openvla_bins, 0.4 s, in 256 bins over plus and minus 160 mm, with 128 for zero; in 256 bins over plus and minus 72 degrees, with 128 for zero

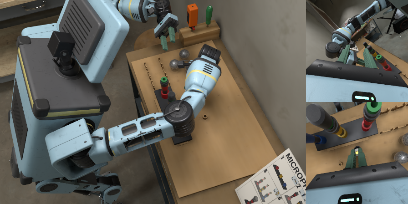R 148 -57 1448, -31 57 76, -23 -82 52, 9. L 64 -237 1382, 9 83 -56, -55 51 66, 41. Base. Camera 1291, -6 -56 -83

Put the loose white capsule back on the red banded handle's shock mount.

129 106 101 149 129 109 1 128 128 128 128 128 128 96 128 128 128
